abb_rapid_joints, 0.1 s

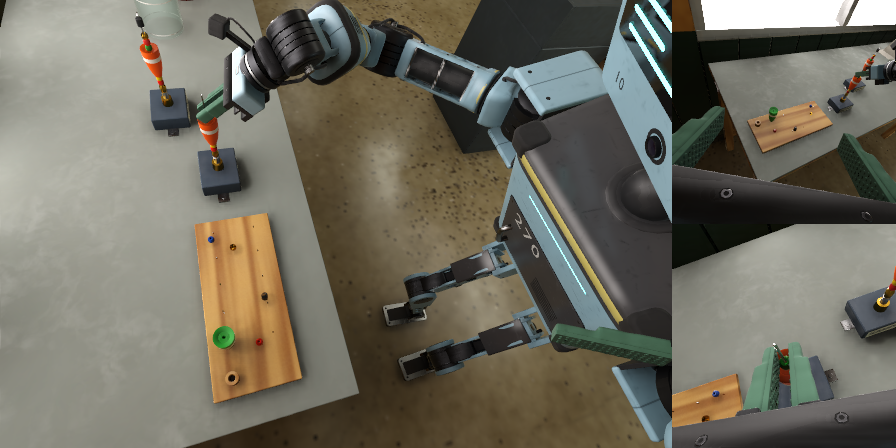R joints 103 54 -52 97 -130 80 41, 670 -373 195, 73 -9 -68, -12 -99 0, 11. L joints 123 51 -32 130 -94 90 44, 423 177 415, 74 -50 -44, -56 -83 -1, 110. Torso joints 381. Base. Camera 633 117 680, -25 -42 -87, -96 25 15
T_ROB_R: MoveAbsJ [102.8,53.7,-52.5,97.2,-129.6,79.8,41.1], vmax, fine, tool0;
T_ROB_R: g_MoveTo 11.0;
T_ROB_L: MoveAbsJ [122.6,51.2,-31.7,130.2,-94.2,90.1,44.0], vmax, fine, tool0;
T_ROB_L: g_MoveTo 110.0;
Set_torso [380.6];
Set_base [0.0,0.0,0.0];

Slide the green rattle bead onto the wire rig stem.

T_ROB_R: g_MoveTo 28.0;
